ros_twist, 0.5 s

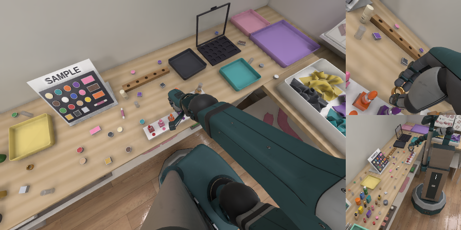R 124 389 118, 0 3 -100, 21 98 3, 15, tips 15 32 125, 21 61 126, 4 63 125. Base. Head 52 69. Camera -25 217 606, 23 28 -93, 78 -62 0

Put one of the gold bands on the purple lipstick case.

twist: {linear: {x: 0.036, y: -0.027, z: -0.022}, angular: {x: 0.00, y: 0.00, z: -0.11}}
gripper: {position: 0.000}
thumb: {thumb_x: 0.000, thumb_y: 0.000, thumb_z: 0.000}
index: {index_x: 0.000, index_y: 0.000, index_z: 0.000}
middle: {middle_x: 0.000, middle_y: 0.000, middle_z: 0.000}
cmd_vel: {linear: {x: 0.000, y: 0.000}, angular: {z: 0.000}}
head: {pan: 0.00, tilt: 0.00}
